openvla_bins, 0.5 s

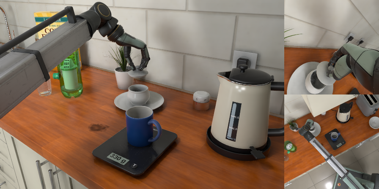R -16 -107 949, 13 90 42, 98 -18 7, 12, tips 15 31 125, 21 59 125, 4 58 125, -12 53 121. Camera 450, -2 -91 -41

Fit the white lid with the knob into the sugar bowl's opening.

130 153 139 124 116 155 0 128 128 128 128 128 128 128 128 128 128 128 128
